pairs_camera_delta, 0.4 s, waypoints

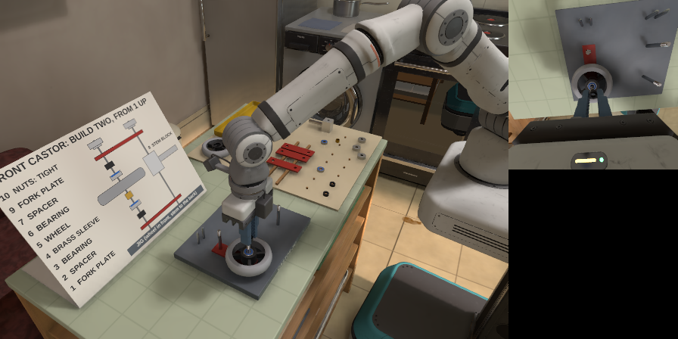R -10 134 753, 1 81 59, 51 -51 69, 14. Camera 1453, -1 -81 -59

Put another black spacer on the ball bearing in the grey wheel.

position x=-2 y=+4 z=+2 grip=-7
